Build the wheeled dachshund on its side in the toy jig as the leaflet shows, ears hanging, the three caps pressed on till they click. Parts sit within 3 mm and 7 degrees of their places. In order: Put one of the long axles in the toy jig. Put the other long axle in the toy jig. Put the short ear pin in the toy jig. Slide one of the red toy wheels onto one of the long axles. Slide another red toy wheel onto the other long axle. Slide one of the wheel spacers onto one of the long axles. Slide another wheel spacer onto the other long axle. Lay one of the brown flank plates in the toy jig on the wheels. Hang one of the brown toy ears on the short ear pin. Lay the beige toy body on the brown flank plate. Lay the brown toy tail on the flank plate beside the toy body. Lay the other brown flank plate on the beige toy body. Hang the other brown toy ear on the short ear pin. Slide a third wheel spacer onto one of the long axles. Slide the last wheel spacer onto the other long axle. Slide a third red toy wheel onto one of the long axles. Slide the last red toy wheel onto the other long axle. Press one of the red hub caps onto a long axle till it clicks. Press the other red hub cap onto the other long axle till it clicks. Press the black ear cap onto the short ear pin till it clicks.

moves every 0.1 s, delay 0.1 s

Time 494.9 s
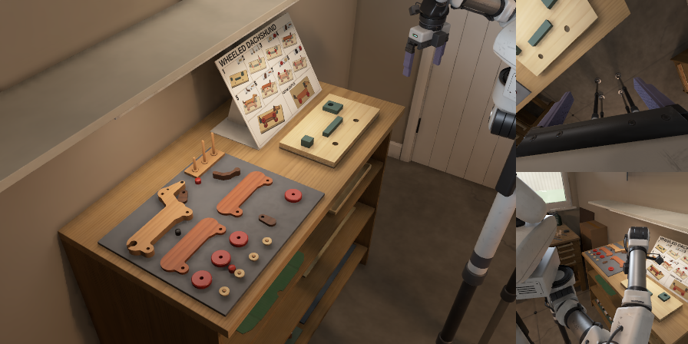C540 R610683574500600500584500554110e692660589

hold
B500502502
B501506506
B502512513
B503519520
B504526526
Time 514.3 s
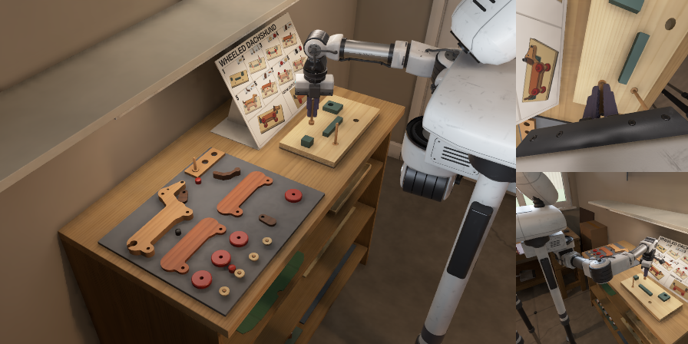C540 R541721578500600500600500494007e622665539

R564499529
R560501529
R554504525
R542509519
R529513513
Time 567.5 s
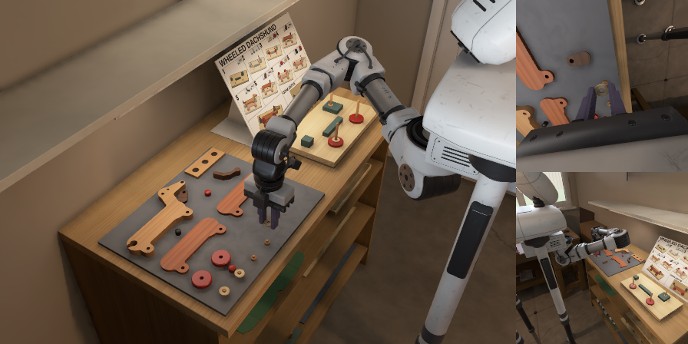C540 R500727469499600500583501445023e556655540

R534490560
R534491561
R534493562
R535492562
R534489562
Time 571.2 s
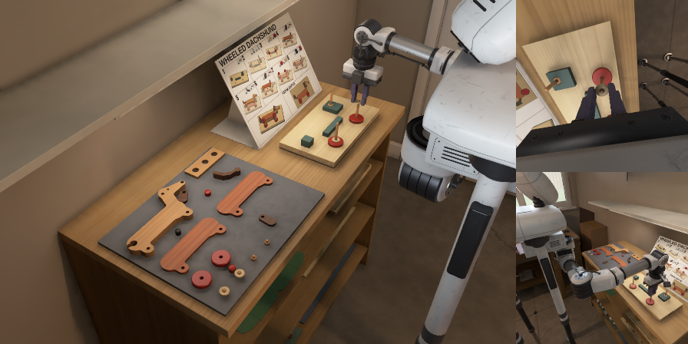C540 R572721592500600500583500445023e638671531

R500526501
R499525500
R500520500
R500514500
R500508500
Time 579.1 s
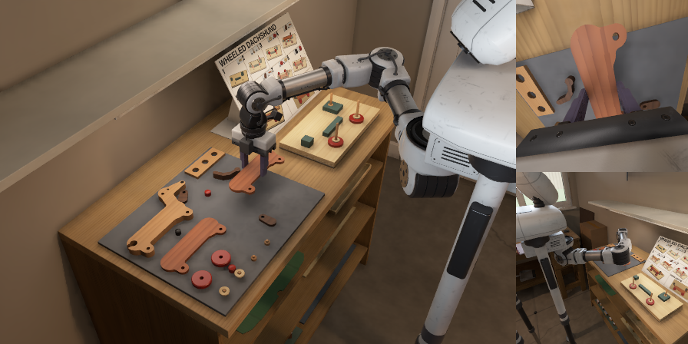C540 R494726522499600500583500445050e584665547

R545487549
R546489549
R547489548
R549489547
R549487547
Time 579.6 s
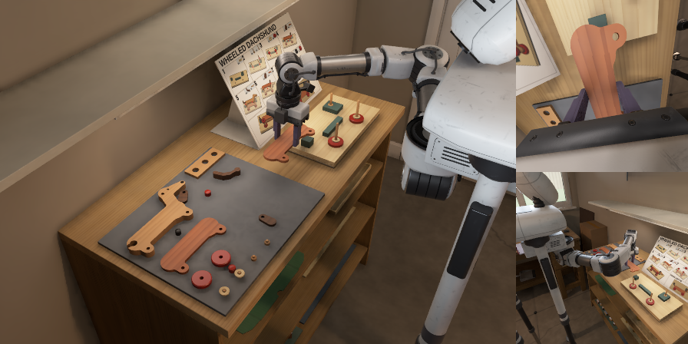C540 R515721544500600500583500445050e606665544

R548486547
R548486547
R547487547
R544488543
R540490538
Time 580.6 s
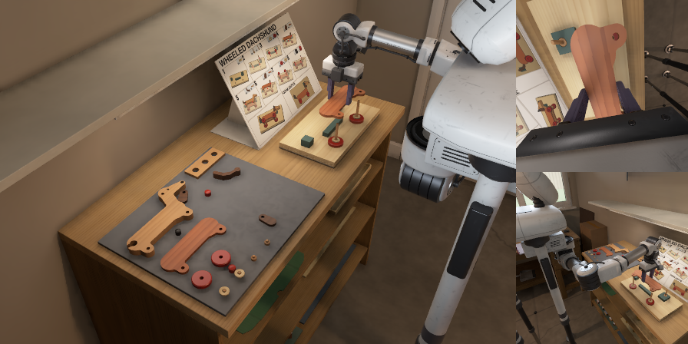C540 R555713582500600500583500445050e631666534

R498506499
hold
hold
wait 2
R499504499
R498508499
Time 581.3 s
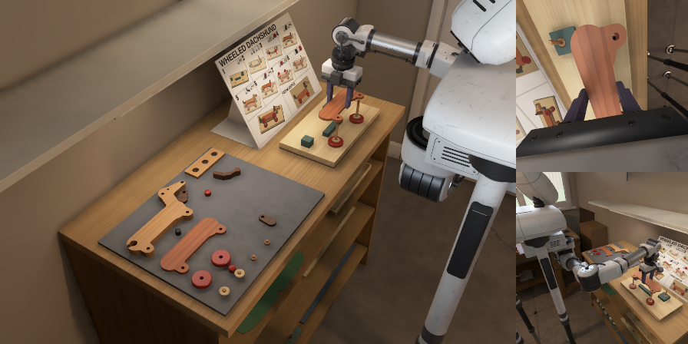C540 R554716581500600500583500445050e631667534

R499509499
R500507500
R501507500
R500509500
R499514500
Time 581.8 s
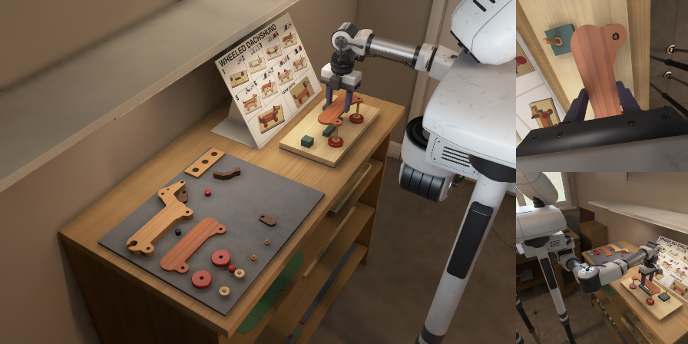C540 R554720581500600500583500445050e631669535

R499520499
R500524498
R500522498
R500518499
R500513500
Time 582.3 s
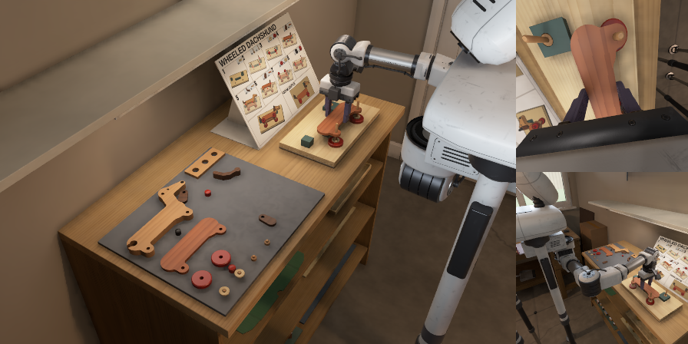C540 R554730580500600500583500445050e632674535

R500508501
R499504501
R499501501
hold
hold
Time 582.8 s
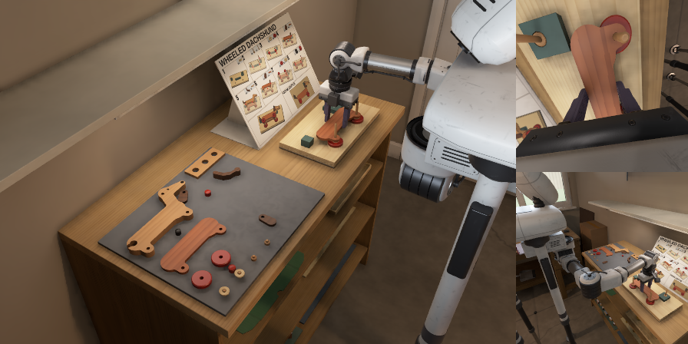C540 R554733581500600500583500445050e632675535

hold
R500500500500500500514
R500500500500500500512
hold
hold
hold
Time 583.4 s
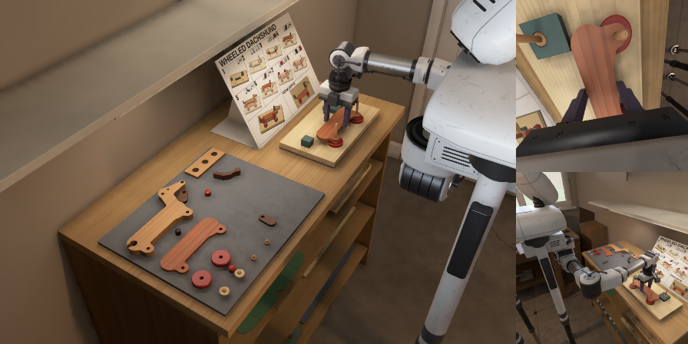C540 R554733581500600500583500445062e632675535

hold
R500497500
R500491500
R501480500
R501467500
R499462496
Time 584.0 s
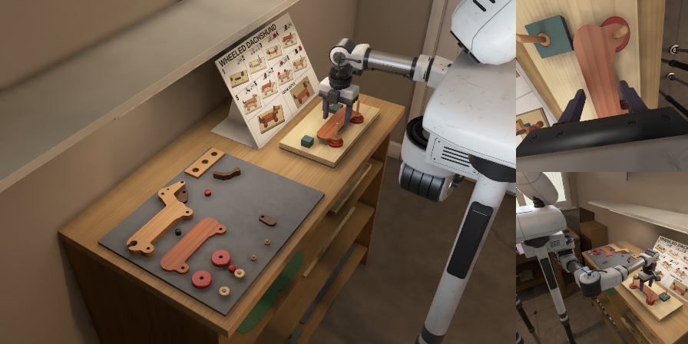C540 R554729581500600500583500445062e632673535

R494465489500501500500
R486476475500505500500
R478487460500513500500
R473499448500521500478
R470506445500528500500
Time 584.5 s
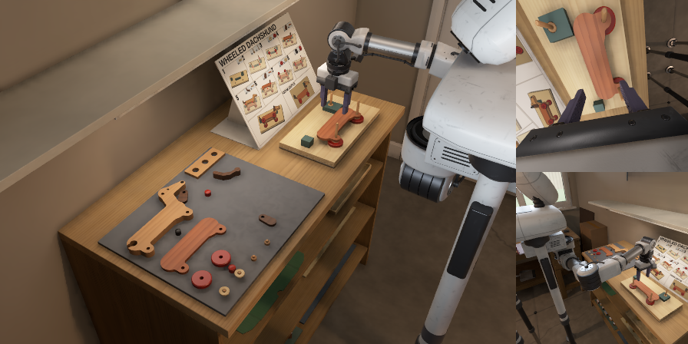C540 R547715569500600500576500435062e630664534

R469509443499531500500e487494506
R469509442499533500500e482493508
R469508442499533500500
R468507442500533500500
R468508442500533501500
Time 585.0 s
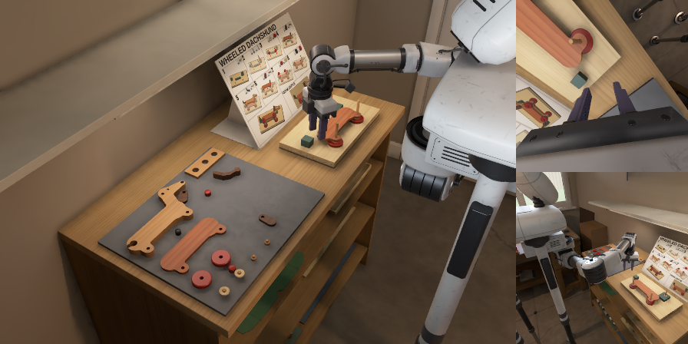C540 R533718543500600500537500407040e623660537

R469509442500533501500
R470509442499533501500
R469509440499533500500e449492510
R468508440499533500500e441502510
R467506440500533500500e437499506
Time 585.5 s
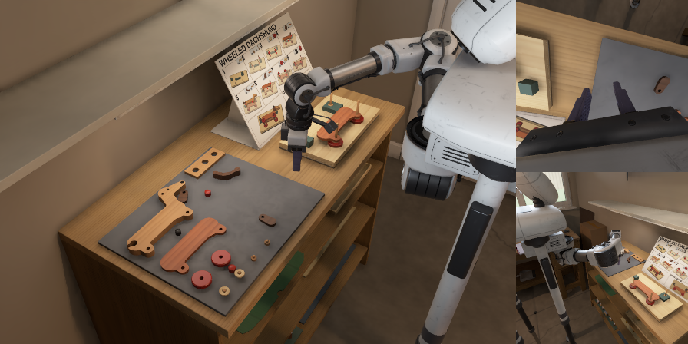C540 R517723514500600500480500402040e602652542

R469504442500528501500e436503502
R473504445500520501500e439509500
R478508454499511500500e447510497
R483513467e459507495
R489517480
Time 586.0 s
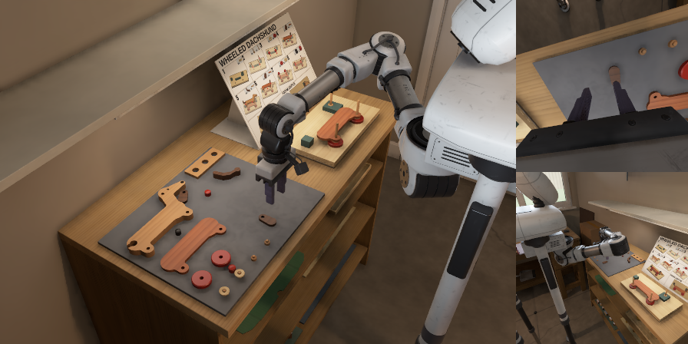C540 R501727484501600500442500418040e567655543

R495518492
R499515499
R500509502
R500504502
R500502501
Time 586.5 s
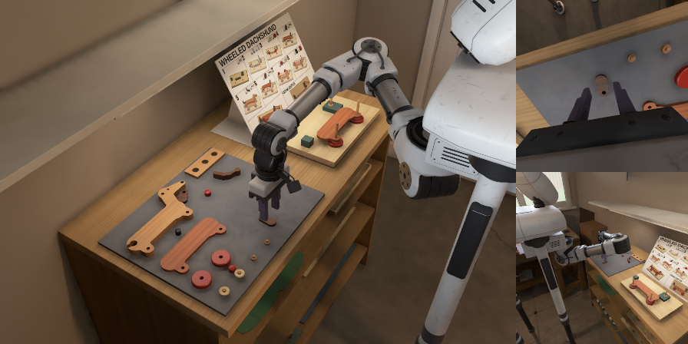C540 R499733481500600500442500418040e563658543

hold
hold
hold
R500503500
R500507500
R500511500500501500500
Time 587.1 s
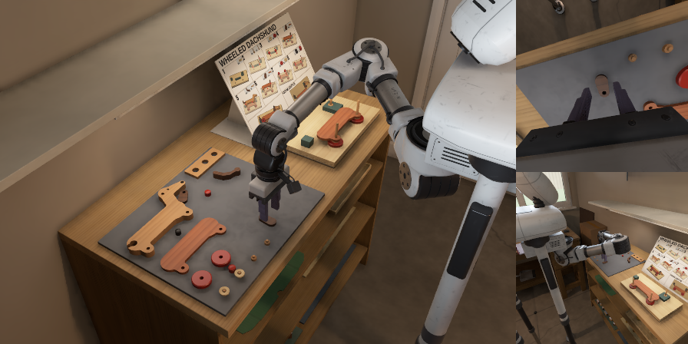C540 R499735481500600500442500418040e563659543

R500513500
R500513500
R500512500
R500508500
R500505500
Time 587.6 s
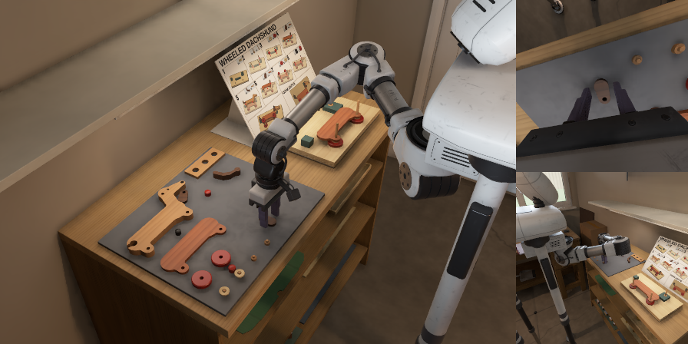C540 R499741481500600500442500419040e562661543

hold
hold
hold
R500499500500500500474
hold
R500500500
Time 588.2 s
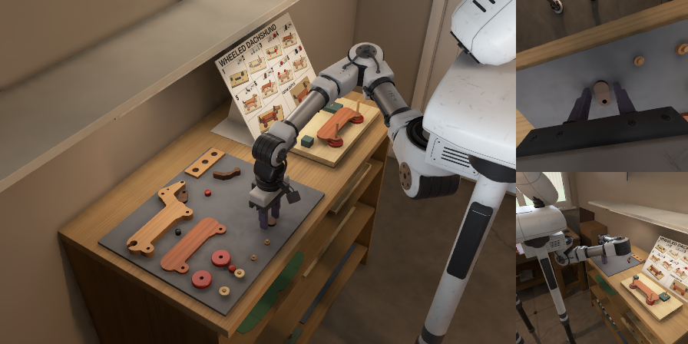C540 R499741481500600500441500419040e562662543

hold
hold
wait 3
R499498500
R499495500
R499489501
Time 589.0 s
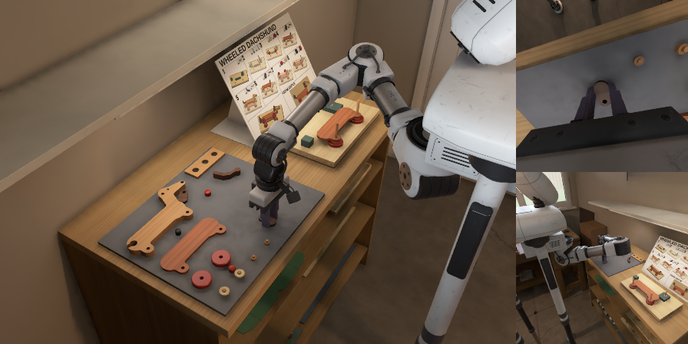C540 R499741481500600500441500419025e562662543

R501485502
R505480510
R511478521
R518482539500501500500
R524488553
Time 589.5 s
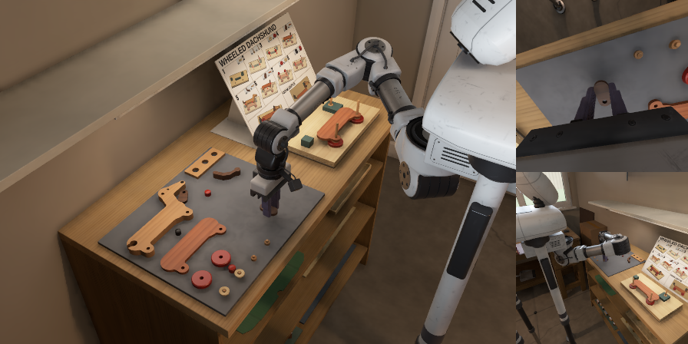C540 R502732487500600500441500419025e574657544

R526491562500502500500
R525492564500502500500
R526490564500502500500e556505496
R528489563501502499500e552506494
R530488565501503500500e548503490
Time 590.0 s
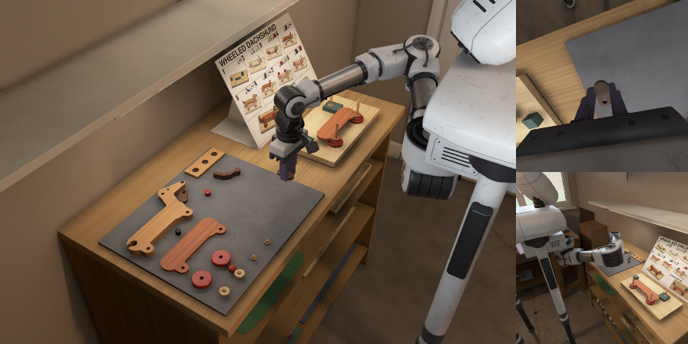C540 R515727518500600499439499421025e604659544

R530489566e542501488
R531491567500502500500e535504489
R532493565501502499500
R531493564501503499500
R531492563
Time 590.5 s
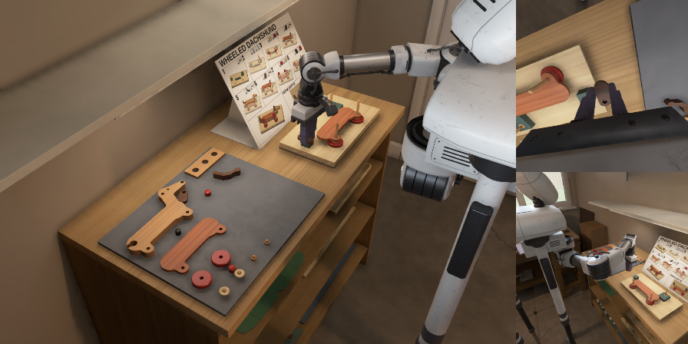C540 R531722551500600500436500423025e622660538

R531491563500502500500
R531490563500502500500
R529490563501503500500
R527491563
R524492560501502500500
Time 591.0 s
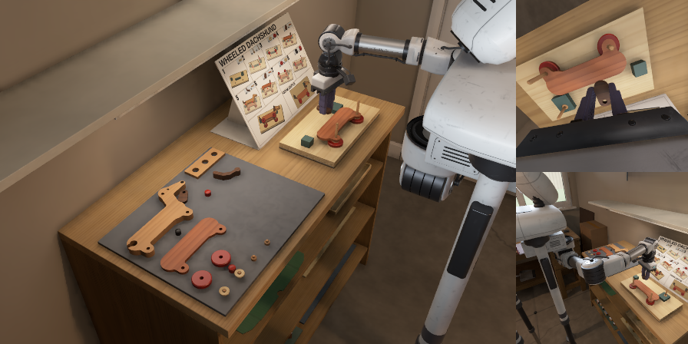C540 R547717583500600499433499426025e625661537

R522494556
R518500545
R513506534
R506511519
R501511507
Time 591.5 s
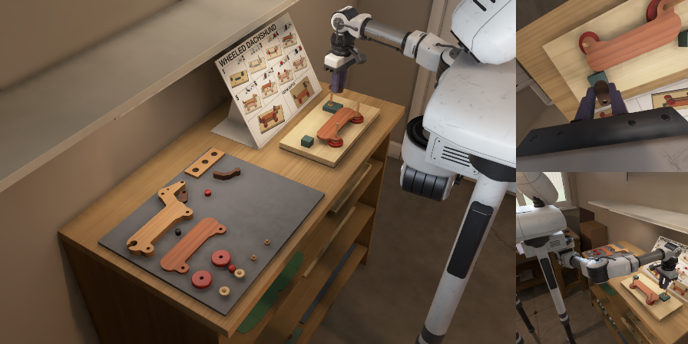C540 R557717606500600499432499427025e619664540

R498509500
R498505499
hold
hold
hold
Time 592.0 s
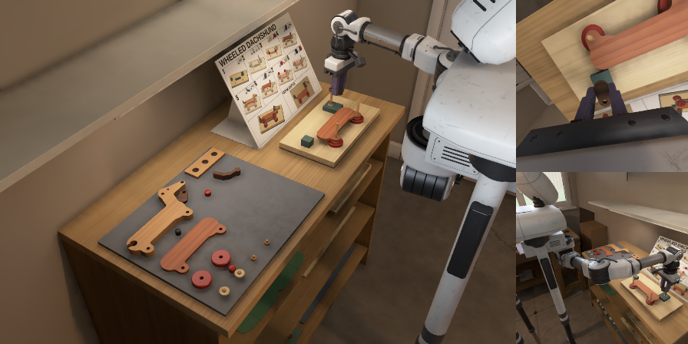C540 R557720606500600500432500427025e619665540

hold
hold
R499500500
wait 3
R500503499
R499507499500501500500
R500508499
R500506500
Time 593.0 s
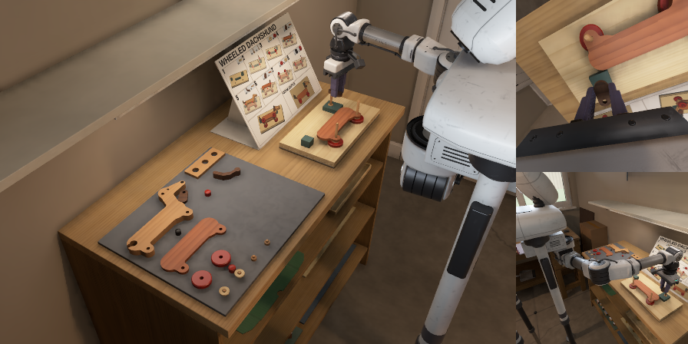C540 R557722606500600500431500428025e619666541

R501506500
R500509500
R500516499
R499522499
R499520499
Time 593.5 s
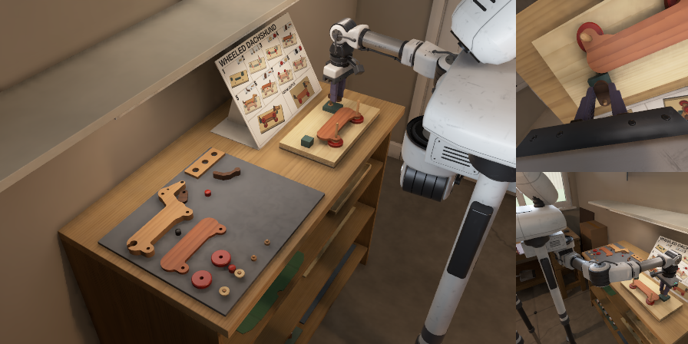C540 R557728606500600500431500427025e620669541

R499514500
R500508500
R501506499
hold
R500502499
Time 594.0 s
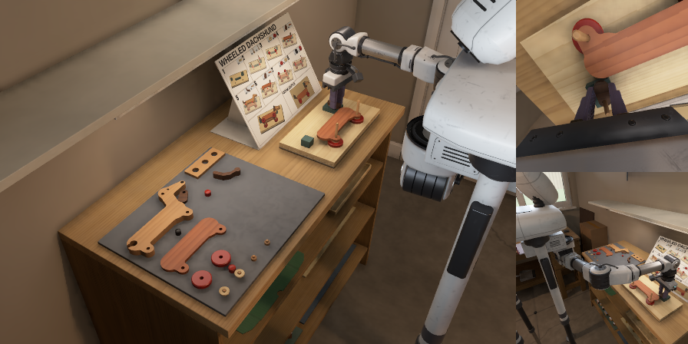C540 R557732606500600500431500428025e620671541

hold
hold
R499500499500500500515
R500500499500500500511
hold
R500500500499499500500
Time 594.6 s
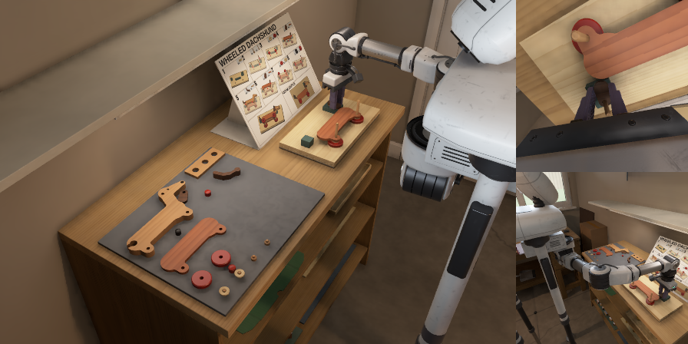C540 R557733606500600501431500428030e620671541

hold
hold
R500497500
R500491501
R500480501
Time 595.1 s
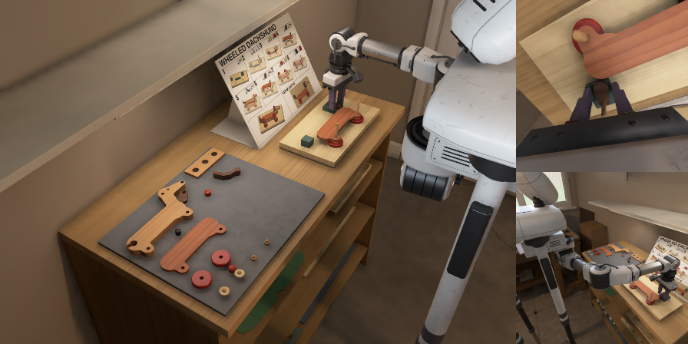C540 R557732606500600500431500427036e620671541

R500466499
R494460494
R486464486500499500500
R474477476500495500500
R464490465500489500500
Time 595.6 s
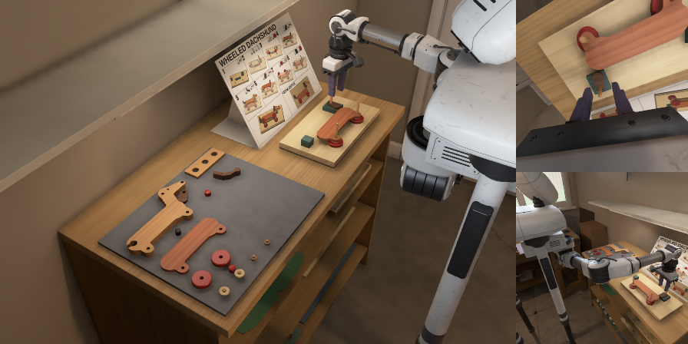C540 R553716602500600500432500427036e619662540

R457500458500484500530
R456506454500481500500e489504505
R457507454499480500500
R458506455499480500500
R457504456500480500500
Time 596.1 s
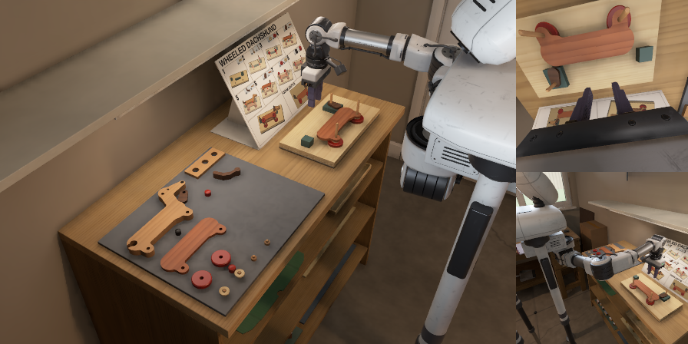C540 R532717581500600500457500410041e612663542

R455504456500480500500
R454505455500480500500
R455505455499480500500
R456504454499480500500
R458504454499480501500
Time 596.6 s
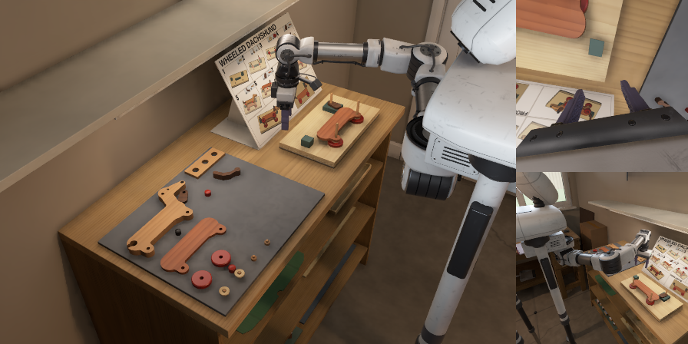C540 R511719561500600500487500401066e600663545

R458504454500480501500
R457504456500480500500
R456504457500480500500
R455505456500480500500
R456506456500480501500
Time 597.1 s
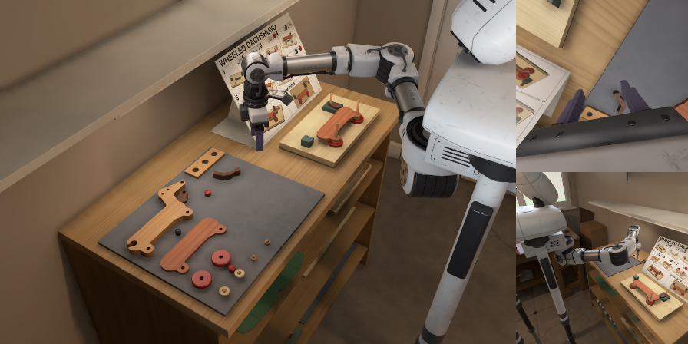C540 R489721538500600500522500403066e579663547

R457507457500480500500
R457508458500480500500
R456507457500480500500
R456506456500480501500
R456505456500480501500
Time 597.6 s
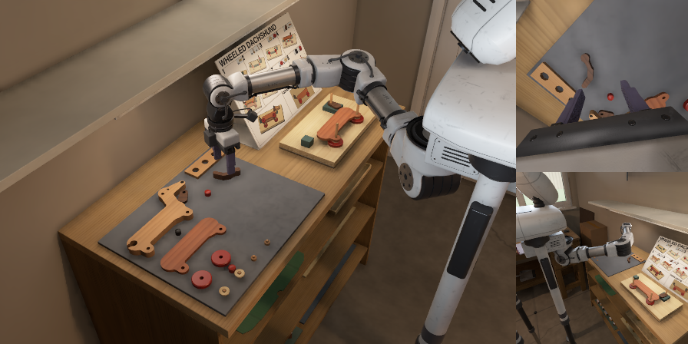C540 R465725514501600500558500418066e548666539

R456505456500480501500
R456504455500480500500
R457503455500483500500
R459502457500488501500
R464505464500493501500
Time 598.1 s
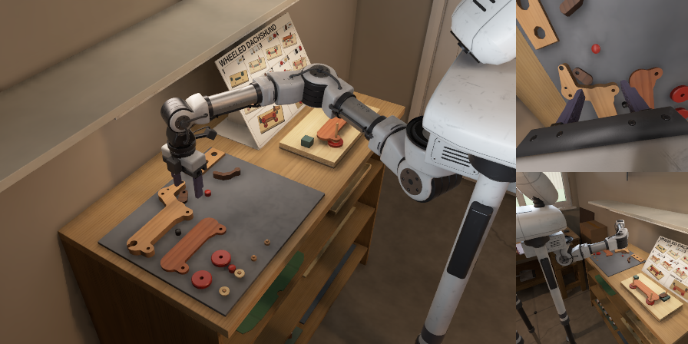C540 R442727492501600500581500441066e524669524

R472511474
R483516484
R493517492
R498513497
R499508500
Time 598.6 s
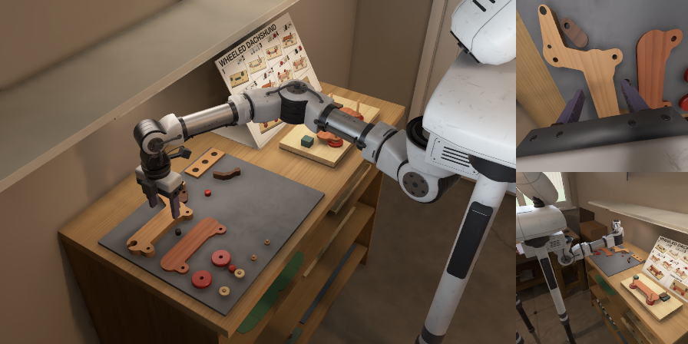C540 R432732482500600500583500445066e516672516

R499504501
hold
hold
hold
hold
R499503501
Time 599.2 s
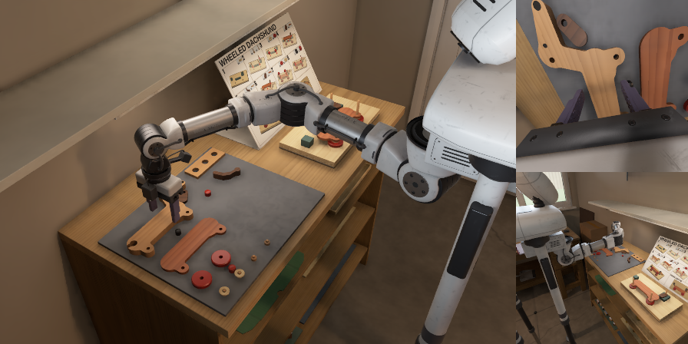C540 R432734482500600500583500445066e516673516

R499506501
R499509501
R500510500
R500511500
R500510501
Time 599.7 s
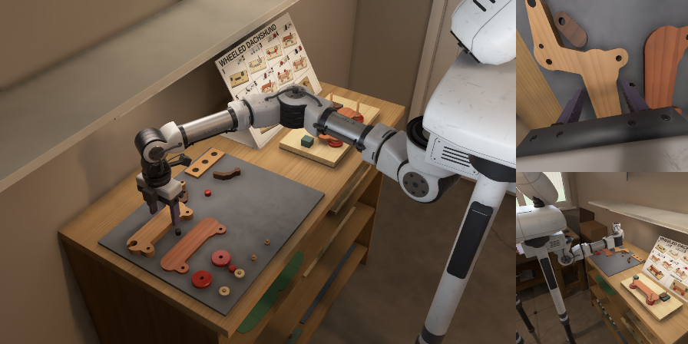C540 R432739482500600500583500445066e516675516

R500508501
hold
R500502500
hold
R500501500500500500475
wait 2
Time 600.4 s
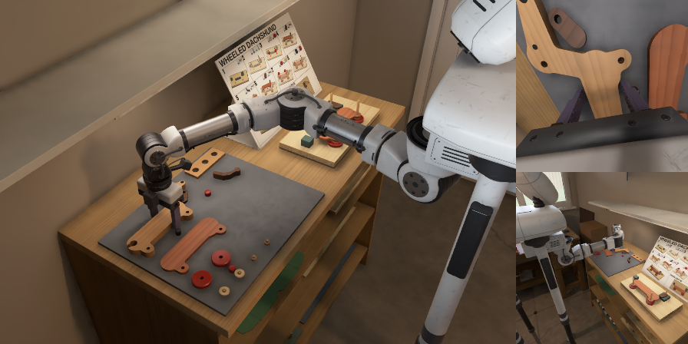C540 R432741483500600500583500445066e516677516

hold
hold
hold
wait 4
R500497500
R500494500
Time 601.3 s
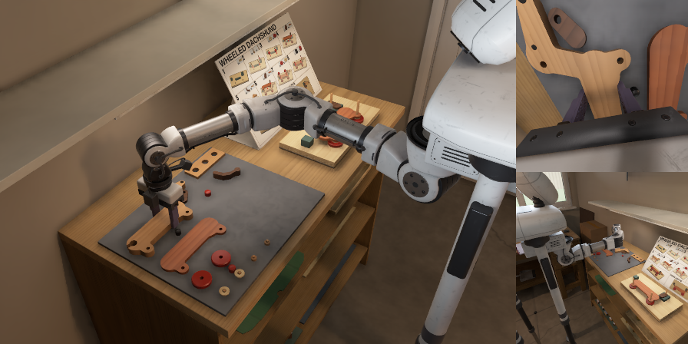C540 R432741483500600500583500445052e516677516

R500488500
R502483501
R508477507
R517474515
R532478527e531492531
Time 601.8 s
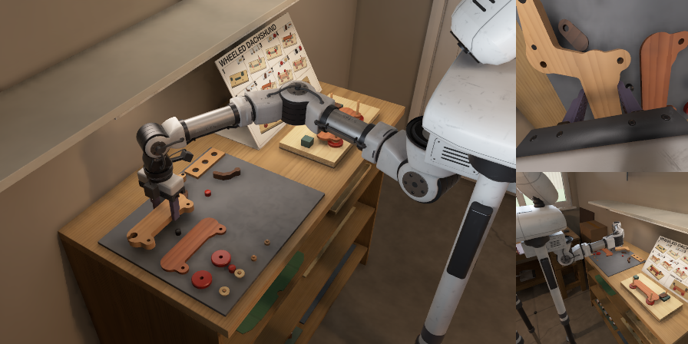C540 R434733484500600500583500445052e517673517

R546484536e544493540
R552488543
R553488545
R554491545
R554493545
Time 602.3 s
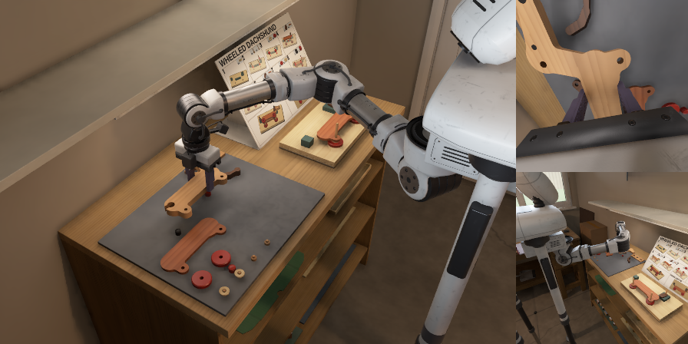C540 R457726503499600500583501445052e539669535

R555491545
R555488546
R554488545
R552490544
R551491546
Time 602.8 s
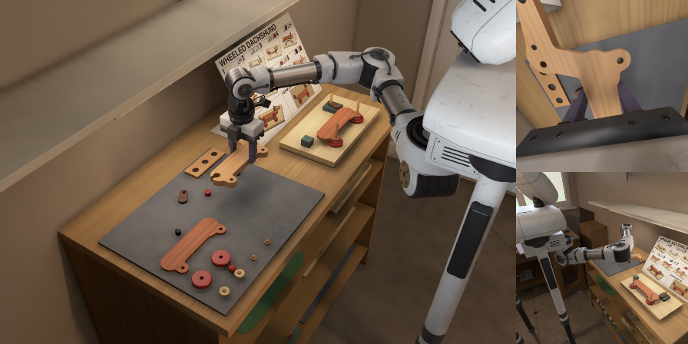C540 R485721526499600500583501445052e570666546

R552490548
R553490546
R553491544e553505496
R552491545e550505493
R553491547
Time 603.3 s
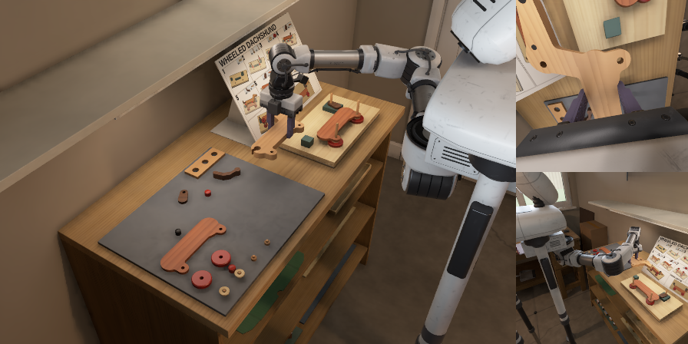C540 R514716551500600500583501445052e604667545

R553490546
R553490544
R552491543
R551491543
R549492542
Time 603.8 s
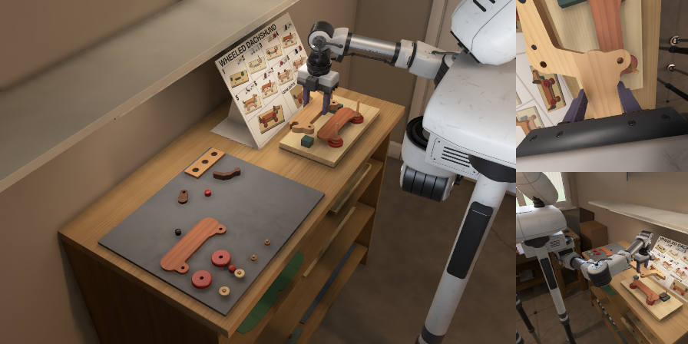C540 R541712573500600500583500445052e623667539

R545494538
R537500530
R527505522
R514510512
R505512504
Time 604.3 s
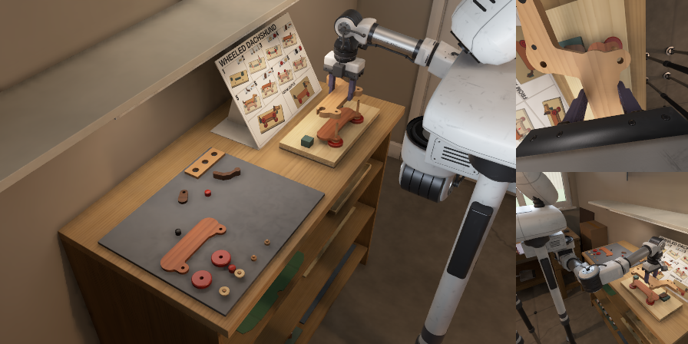C540 R557712587500600500583500445052e630669535

R501510501
R501506501
hold
hold
hold
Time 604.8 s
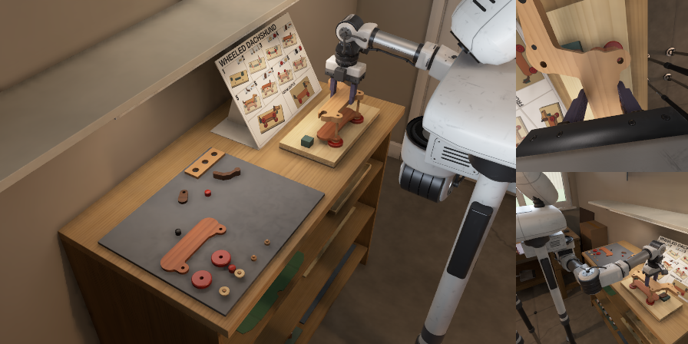C540 R558715587500600500583500445052e631670535

R500502500
R500506500
R501507499
R500506499
R500506499
R500509499
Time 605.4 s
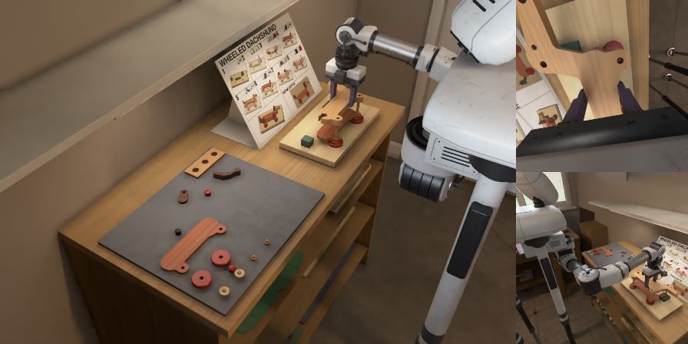C540 R558718587500600500583500445052e631671535

R500518500
R500527501
R500526501
R500517501
R500508500
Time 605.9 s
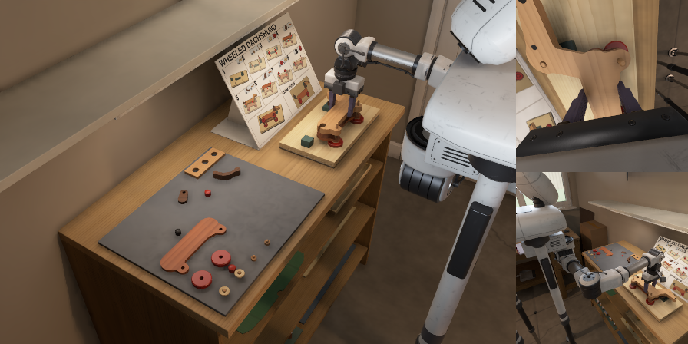C540 R558729587500600500583500445052e632677535

R500504500
hold
hold
hold
R500500500500500500514
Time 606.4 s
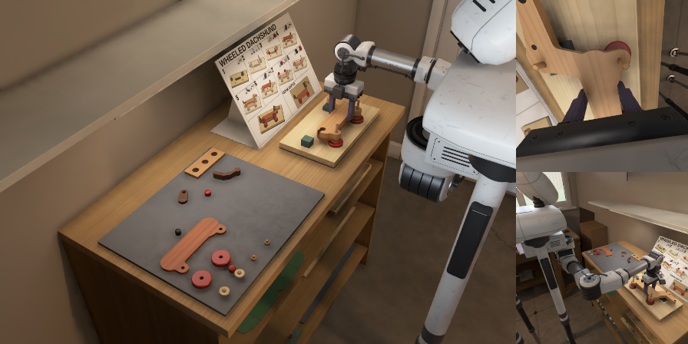C540 R558731587500600500583500445052e632677535

R500500500500500500510
hold
R500499500
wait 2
R500499500
R500494499
